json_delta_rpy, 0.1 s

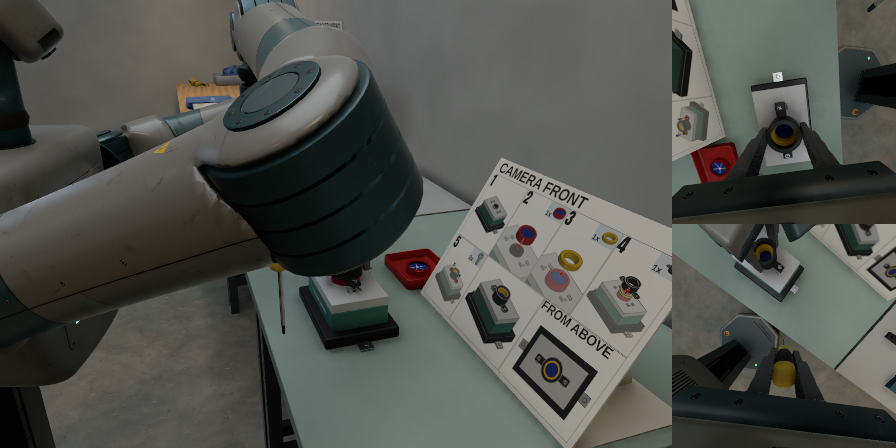R 397 -44 238, 0 0 -100, 68 -74 0, 29. L 497 154 104, 0 0 -100, -97 -26 0, 59. Base. Camera 449 -659 511, 3 93 -37, 100 -4 -1

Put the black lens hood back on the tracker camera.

{"right": {"grip": 0.15}, "left": {"position": {"x": 0.1, "y": -0.2, "z": -1.6}, "grip": 0.38}}
